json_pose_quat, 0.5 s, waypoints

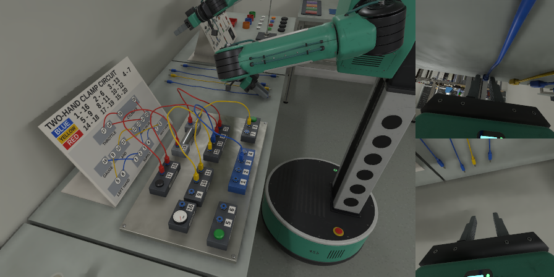R 778 -69 241, 81 1 -59, -1 100 0, 39. L 364 -22 16, -81 0 -59, 0 -100 0, 22. Base. Camera 283 1099 684, 23 -73 -65, -96 -29 -1
{"right": {"position": [0.778, -0.069, 0.241], "rotation": [0.455, -0.004, 0.891, 0.002], "gripper": 0.039}, "left": {"position": [0.364, -0.022, 0.016], "rotation": [0.001, 0.891, -0.002, -0.454], "gripper": 0.022}, "base": [0.000, 0.000, 0.000]}

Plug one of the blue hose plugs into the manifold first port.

{"left": {"position": [0.361, -0.023, 0.033], "rotation": [0.003, 0.903, -0.007, -0.429], "gripper": 0.000}}
